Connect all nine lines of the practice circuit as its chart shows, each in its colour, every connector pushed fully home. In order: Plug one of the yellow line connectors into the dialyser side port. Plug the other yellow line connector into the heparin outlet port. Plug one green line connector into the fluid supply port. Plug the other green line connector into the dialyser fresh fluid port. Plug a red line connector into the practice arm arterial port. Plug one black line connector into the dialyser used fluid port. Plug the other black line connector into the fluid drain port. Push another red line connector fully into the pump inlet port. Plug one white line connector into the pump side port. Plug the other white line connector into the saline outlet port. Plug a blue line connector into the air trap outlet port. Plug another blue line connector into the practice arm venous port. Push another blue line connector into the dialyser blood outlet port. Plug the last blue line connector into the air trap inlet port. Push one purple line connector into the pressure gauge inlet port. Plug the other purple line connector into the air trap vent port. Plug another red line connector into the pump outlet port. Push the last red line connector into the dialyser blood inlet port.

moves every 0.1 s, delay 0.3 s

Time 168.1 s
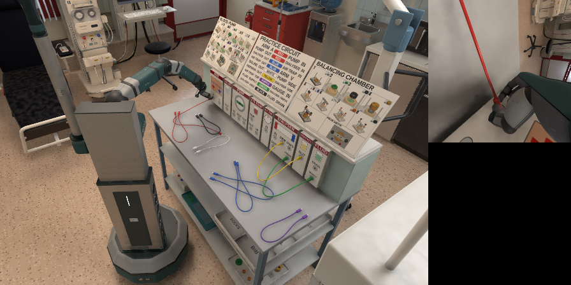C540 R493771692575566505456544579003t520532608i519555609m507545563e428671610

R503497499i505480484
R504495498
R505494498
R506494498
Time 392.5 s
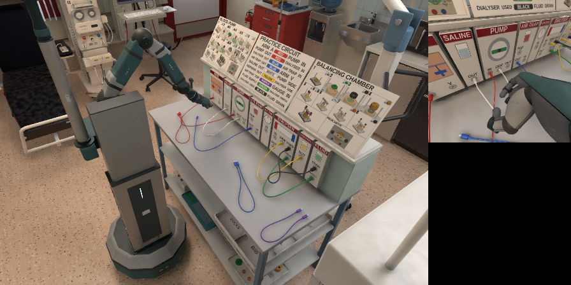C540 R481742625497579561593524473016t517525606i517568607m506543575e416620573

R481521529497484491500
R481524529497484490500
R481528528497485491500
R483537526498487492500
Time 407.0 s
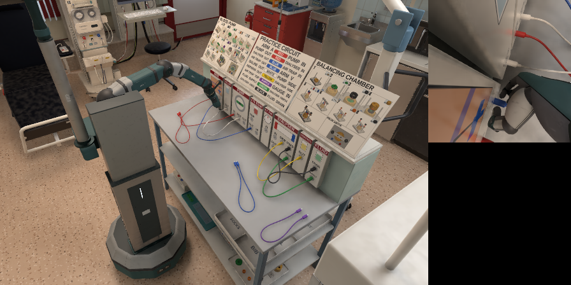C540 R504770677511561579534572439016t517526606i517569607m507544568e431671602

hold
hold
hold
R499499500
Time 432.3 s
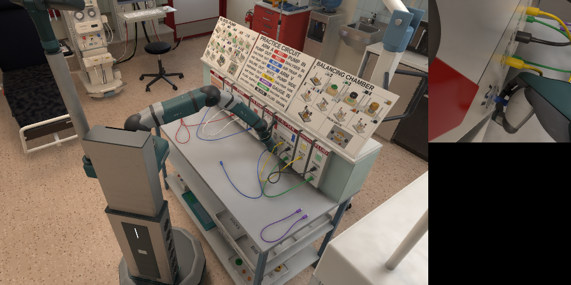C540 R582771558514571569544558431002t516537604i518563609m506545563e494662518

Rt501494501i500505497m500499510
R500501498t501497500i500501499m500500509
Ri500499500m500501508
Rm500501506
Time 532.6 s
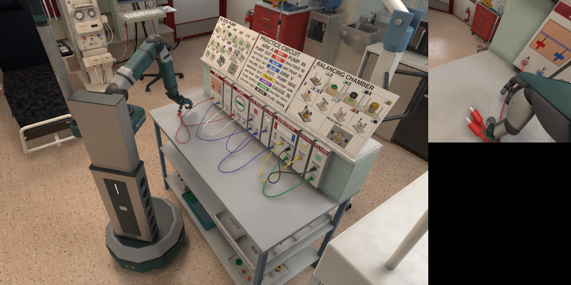C540 R446778665488598517579499561039t515510615i515584616m507544574e419643618

R492504507500498500500
R490504509500497500500
R490503508500497500500
R494505505
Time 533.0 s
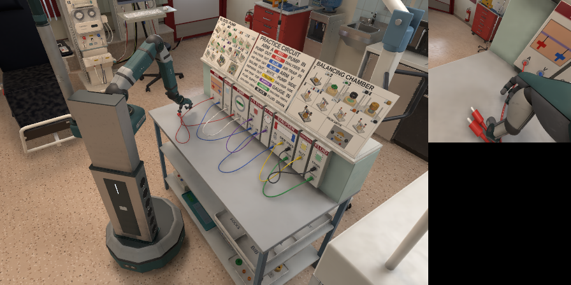C540 R445779666487598516578500563039t515510615i515584616m507544574e418644619

R498506502
R499506501
R499505500
R499504500
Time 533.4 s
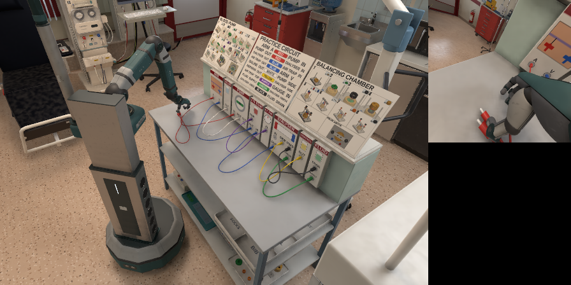C540 R442782669487598516576500565039t515510615i515584616m507544574e417645621

R499504499
R497504499t500499500
R496505498
R495505496
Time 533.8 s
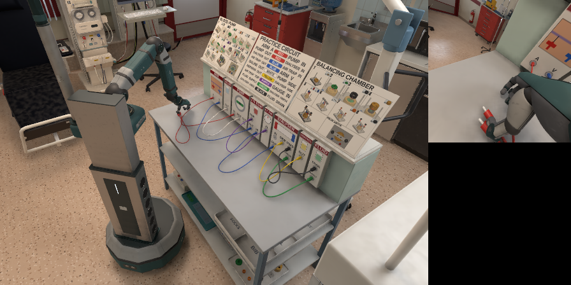C540 R442783669487598516576500565038t515511615i515584616m507544574e418647622

R494506494500499500500t501497501
R491506492t501495502
R489506490t501494502
R490503490t500496501
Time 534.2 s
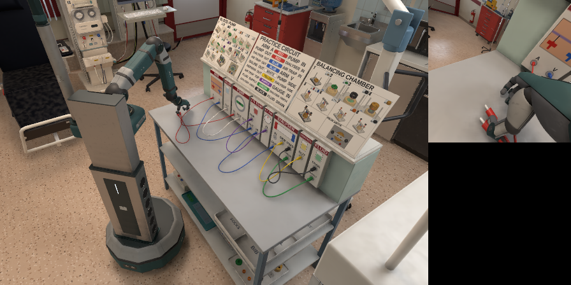C540 R440783668486598516576500565035t515514614i515584616m507544574e417647622

R490500489500499500500t500499500
R490499489t499500500
R491500491t499501500
R494500493
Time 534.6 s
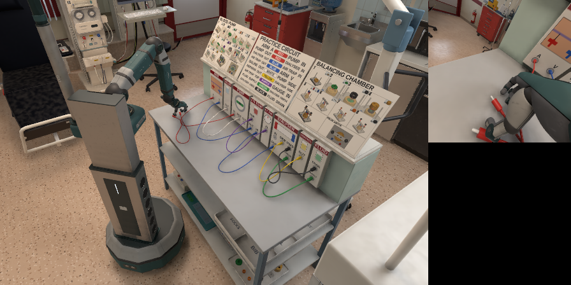C540 R436784664486598516575500566041t516508616i515584616m507544574e417647622

R497500495t500501499
R500500500
R504500505
R506500508
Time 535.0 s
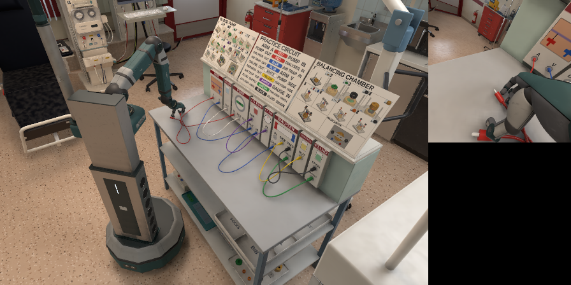C540 R433784660486598516575500566039t515510615i515584616m507544574e416646622

R508500509
R508498509
R506497507
R503497503
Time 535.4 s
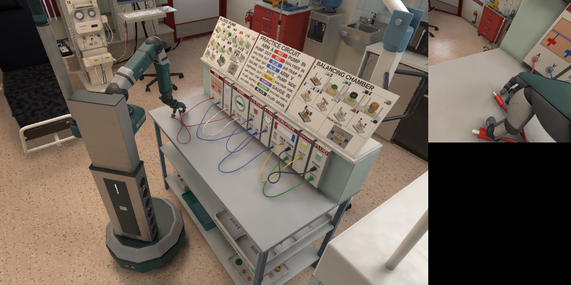C540 R436784664486598515575500566039t515510615i515584616m507544574e416647622

hold
hold
R501500500501500500500
R500500501
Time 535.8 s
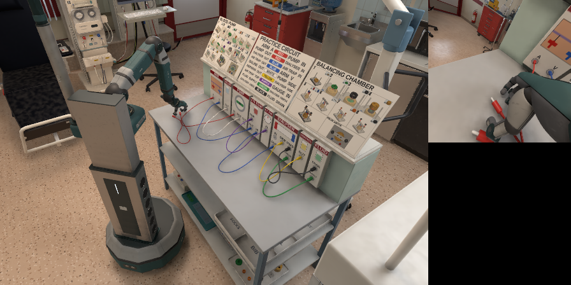C540 R437783665486598515575500566039t515510615i515584616m507544574e416646622

R500500500500500500500
hold
R500500500
hold
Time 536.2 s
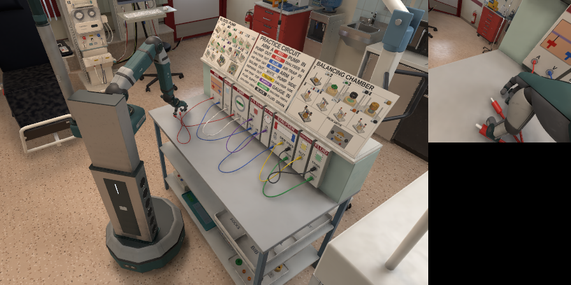C540 R437783665487598516575500566039t515510615i515584616m507544574e416646622

R503502502
R506504503500501500500
R507503504
R506502504
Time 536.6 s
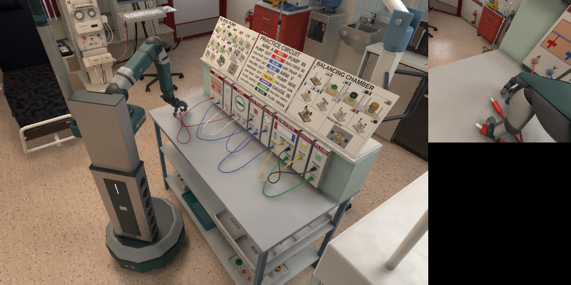C540 R437784666487598516575500566039t515510615i515584616m507544574e417647622

R505501504
R505500503
hold
hold
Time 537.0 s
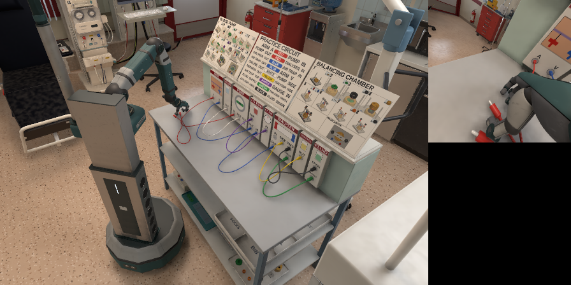C540 R440785667487598516576500565039t515510615i515584616m507544574e418648622

R500500500
hold
R500500500t500503496i501495492
R496498496t502512491i502488491
R491496492i501489493
R490497492t501510496i501490498
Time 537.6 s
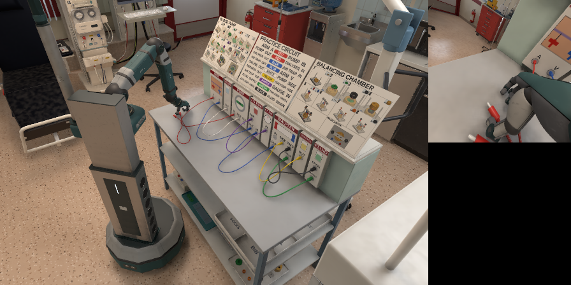C540 R441785668487598516576500565039t515510615i515584616m507544574e418648622

R492501494t500504499
R495504497i501496500
R498506499i500498500
R499506500500500500500t500502500
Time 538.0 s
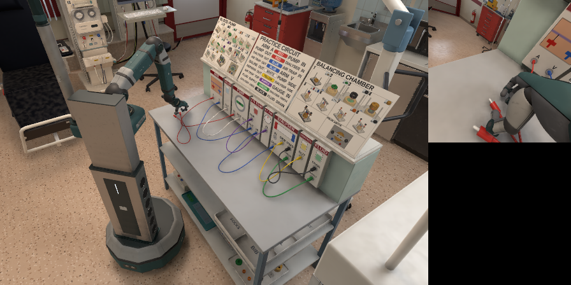C540 R437784665487598516576500565020t517522607i517570608m507544574e417647622

R500506500t501504500
R500508500t500502499i500497499
R500510501t501506498i501494498m500500497
Rt501502500i500501500m499500500
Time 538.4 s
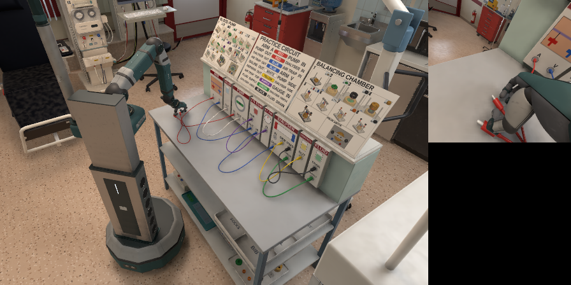C540 R436785665486598516576500565017t517523607i517567608m507544574e417648623

Ri500502501
Rm500500502
Rt502500501
Rt503500501
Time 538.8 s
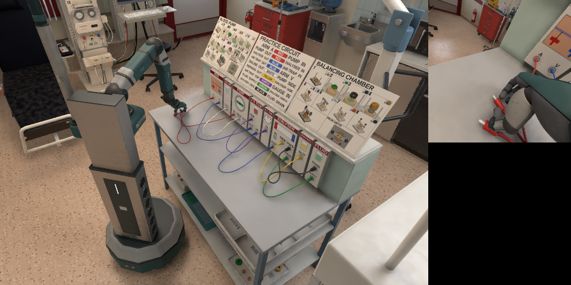C540 R436786665485598515575502566013t516527605i518565607m506543573e417648623

hold
Rt503499501
hold
Rt502497502
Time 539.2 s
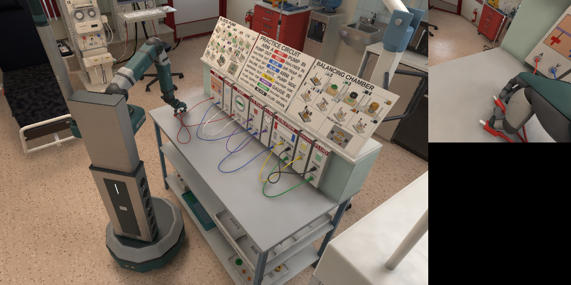C540 R436786665485598515575502566012t516528606i518567608m506543574e417648623

hold
Rt500496501
R501507496t500495501
R501504496t499495501
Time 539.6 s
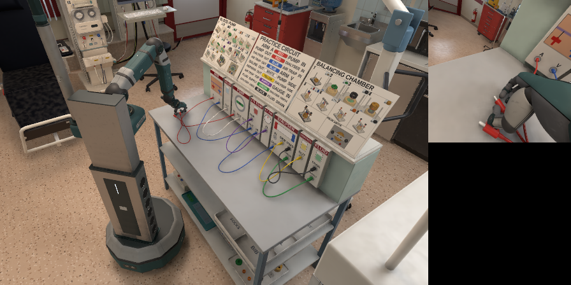C540 R436786666485598515575501566011t519529606i518567608m506544574e417649623

R500499496
R503496499
R505496501t499501500
R505500501t499502499
R503503501
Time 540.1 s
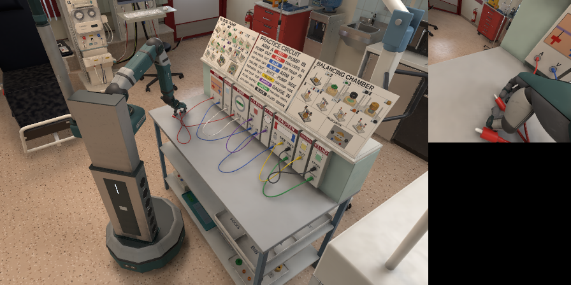C540 R436786665486598516575501566016t518525607i518567608m506544574e417648623

R501505501
R500505500
R499504500
hold
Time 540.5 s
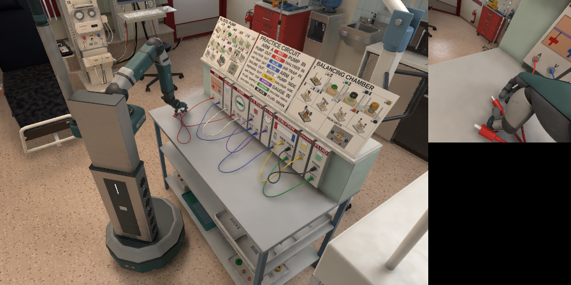C540 R438786666486598516576500565014t518526607i518567608m506544574e418649623

R500501500
hold
Rt500501500
R499501499i499501500
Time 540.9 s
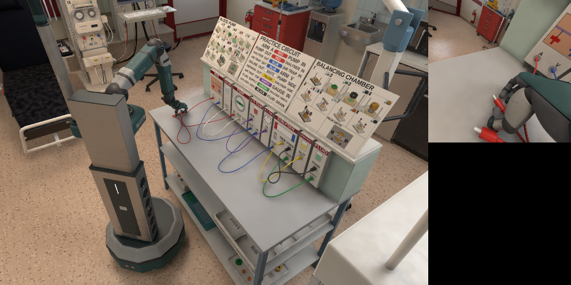C540 R437787666486598516576500565014t517526606i518566608m506544574e418650623

R498500498
R498501496
R499502496
R499502497
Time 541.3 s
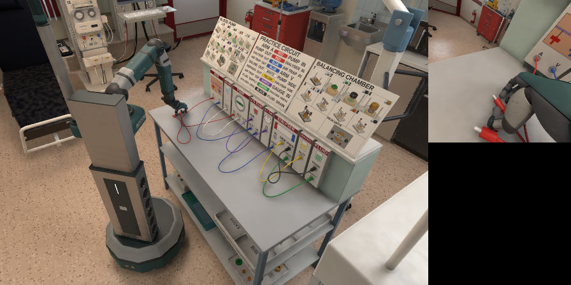C540 R437787665486598516576500565013t517527606i517567608m506544574e418650623

Rt499499501
Rt499498501
R500502499
hold
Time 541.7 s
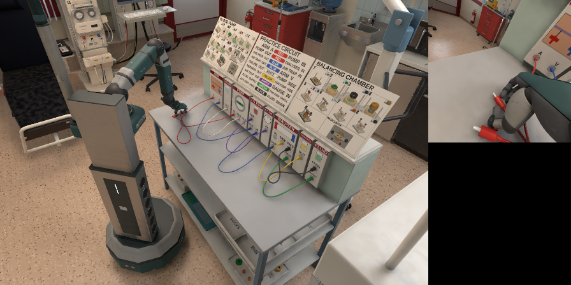C540 R437787664487598516576499565013t518528606i517567608m506544574e418650623

Rt499498501
hold
Rt499497501
hold
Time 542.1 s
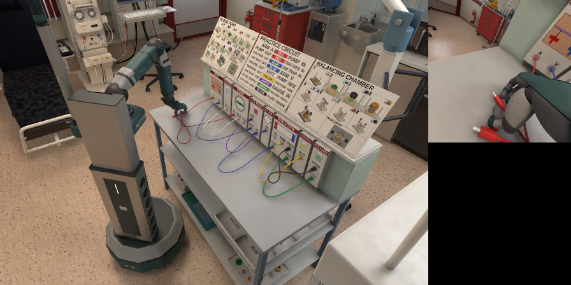C540 R437787664487598516576500565013t518528606i517567608m506544574e418650623

Rt499501501i500497500
Rt500503500i500495500
Rt500504500
R500503500i500495500
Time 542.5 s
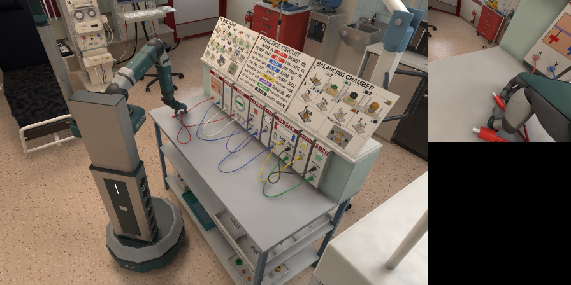C540 R437787664487598516576500565014t517527606i517567608m506544574e418650623

Rt500503500i501495500
hold
R499502500t500497501i501496501
Rt500499500i499500500
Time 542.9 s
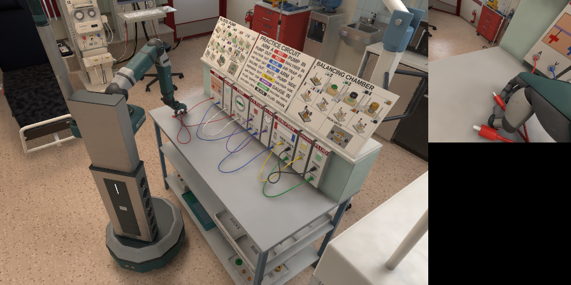C540 R437788664487598516576500565008t518530606i518562607m507544574e418650623

Rt500502500i500498499m500500499
Rt501507498i501496497m500500497
R500502500t501507498i501495497
Rt500507498i501493498m500500497
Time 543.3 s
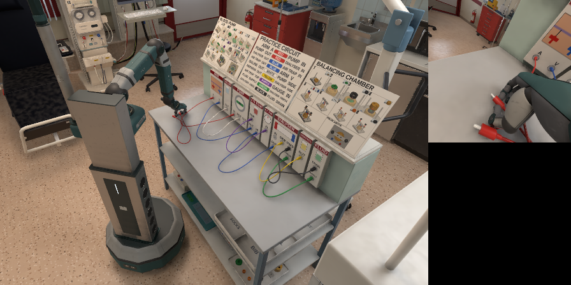C540 R437788664487598516576500565006t518530605i518559607m507544574e418650623

Rt500506498m500500497
Ri501493498m500500497
Rm500500497
Rt500506497m500500497
